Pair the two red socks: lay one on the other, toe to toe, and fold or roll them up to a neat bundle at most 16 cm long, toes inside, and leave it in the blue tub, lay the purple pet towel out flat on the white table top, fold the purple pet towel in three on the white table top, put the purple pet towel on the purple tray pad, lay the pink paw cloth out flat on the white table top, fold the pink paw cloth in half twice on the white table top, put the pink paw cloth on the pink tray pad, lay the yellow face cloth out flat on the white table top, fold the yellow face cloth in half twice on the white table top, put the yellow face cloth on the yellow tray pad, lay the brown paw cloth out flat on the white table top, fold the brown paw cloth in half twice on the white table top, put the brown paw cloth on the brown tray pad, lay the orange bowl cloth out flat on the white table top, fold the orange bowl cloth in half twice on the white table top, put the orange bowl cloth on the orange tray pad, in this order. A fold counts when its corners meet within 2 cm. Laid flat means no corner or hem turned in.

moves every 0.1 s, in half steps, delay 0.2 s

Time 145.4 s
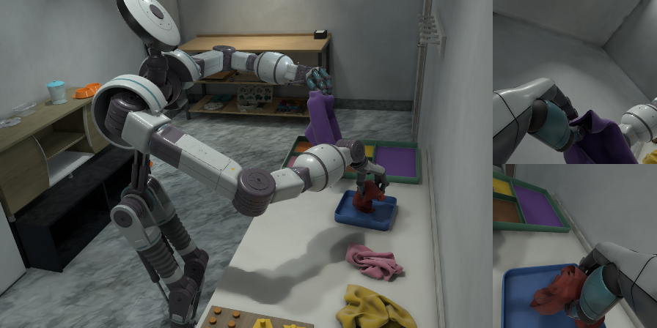C527 R603732626500600500592500539030t521533653i530583654m506583654e493672539 L568644682525549417486587547002t527451652i529427655m506431653e462631801

R485522495
R489516496
hold
hold
R500500500
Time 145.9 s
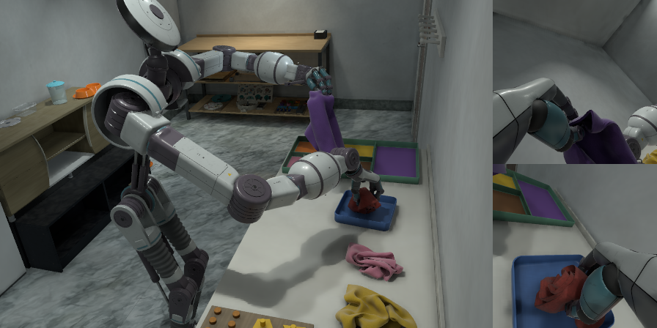C527 R599738625500600500592500539030t521533653i530583654m506583654e490674537 L568644682525549417486587547002t527451652i529427655m506431653e462631801

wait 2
R500504500
R500510500
R500518500
R500520502
R502522502
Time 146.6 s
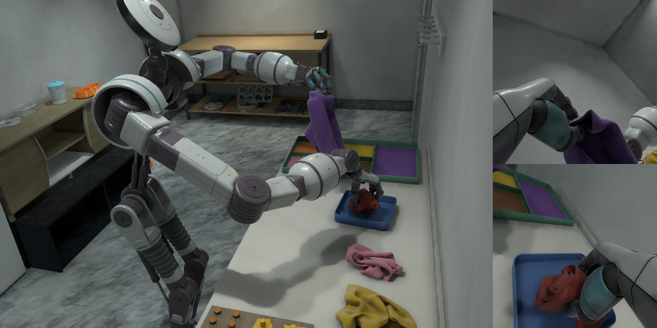C527 R599739625500600500592500539030t521533653i530583654m506583654e490675537 L568644682525549417486587547002t527451652i529427655m506431653e462631801

R506522501
R509522503
R509520505
R509516505
R509510505
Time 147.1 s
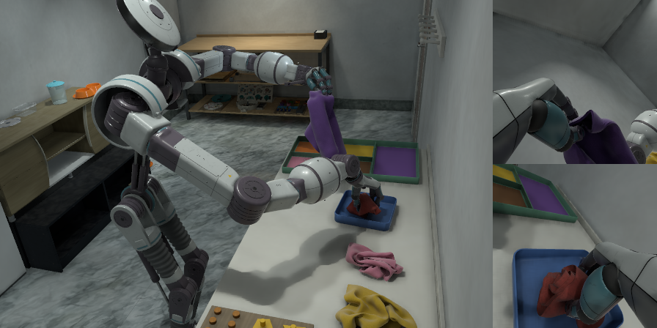C527 R601745625500600500592500539030t521533653i530583654m506583654e491677540 L568644682525549417486587547002t527451652i529427655m506431653e462631801

hold
R502502500
hold
hold
Ri500501501m500500501
Rt500493501i500508502m500507502
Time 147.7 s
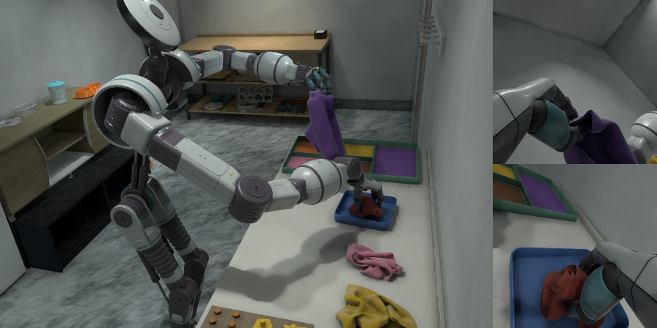C527 R602747626500600500592500539030t521533653i530583654m506583654e491677542 L568644682525549417486587547002t527451652i529427655m506431653e462631801

Rt500478502i500522502m500521502
Rt500468500i500531500m500532500
Rt500472499i500527498
Rm500516498
Ri500506499m500506499
hold
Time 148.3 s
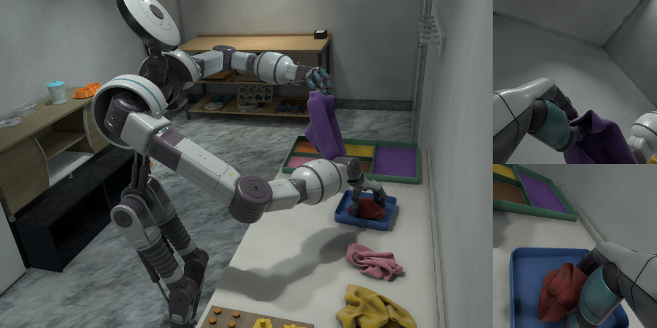C527 R602747626500600500592500539093t521502654i530615655m506614655e491677542 L568644682525549417486587547002t527451652i529427655m506431653e462631801

hold
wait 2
R500486500
R500470500
R502454500
R500448500e505484491
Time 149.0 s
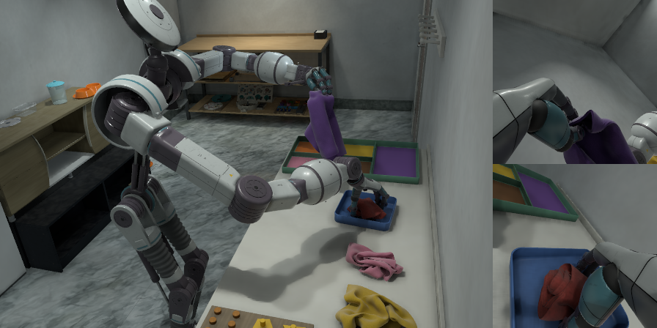C527 R602745626500600500592500539100t521498653i530619654m506618654e492676541 L568644682525549417486587547002t527451652i529427655m506431653e462631801

R498442500
R498444500
R498448498500502500500
R495456495
R484462489500504502500
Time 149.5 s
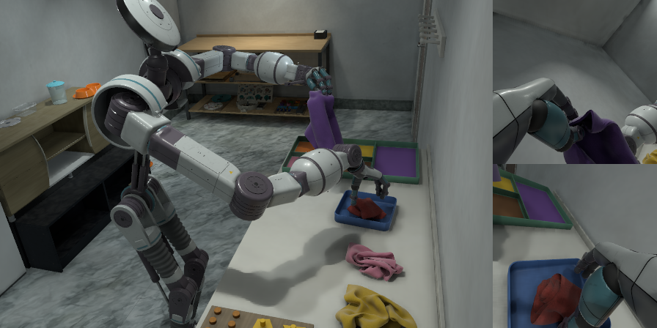C527 R602731626500600500592499539100t521498653i530619654m506618654e493671538 L568644682525549417486587547002t527451652i529427655m506431653e462631801

R473464482500504502500
R459468475500504500500
R450470468500504500500
R443478465500506502500
R443484465
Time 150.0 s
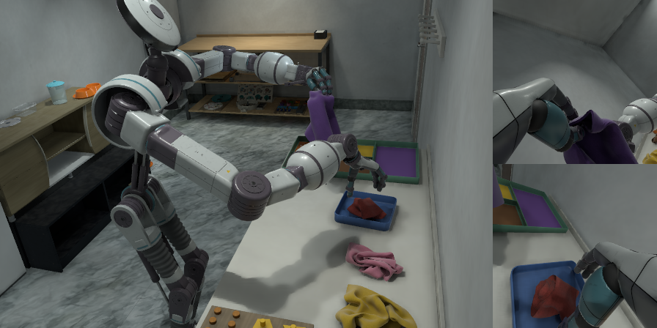C527 R596722622500600500593499536100t521498653i530619654m506618654e490668531 L568644682525549417486587547002t527451652i529427655m506431653e462631801

R452490470500502502500
R466494478500502500500e475506472
R482498489
hold
hold
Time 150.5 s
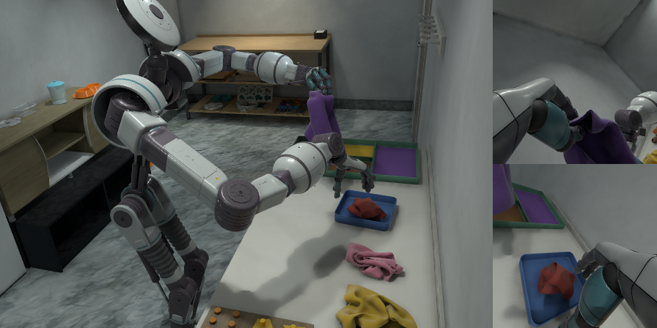C527 R583718614501600500595499532100t521498653i530619654m506618654e481669518 L568644682525549417486587547002t527451652i529427655m506431653e462631801

hold
hold
hold
hold
hold
hold
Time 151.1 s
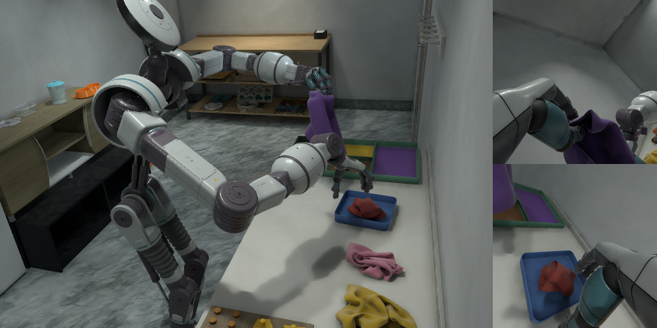C527 R583718614500600500595499532100t521498653i530619654m506618654e481669518 L568644682525549417486587547002t527451652i529427655m506431653e462631801

hold
hold
hold
hold
hold
hold
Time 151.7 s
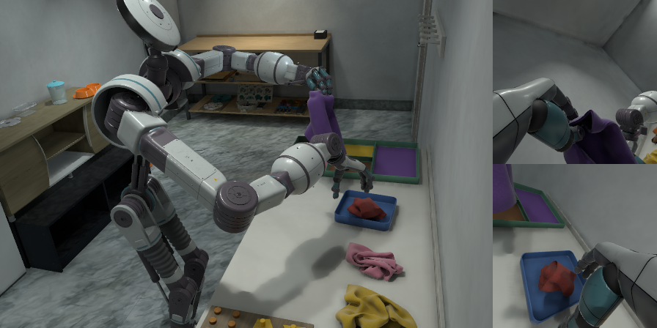C527 R583718614500600500595499532100t521498653i530619654m506618654e481669518 L568644682525549417486587547002t527451652i529427655m506431653e462631801

hold
hold
hold
hold
hold
hold
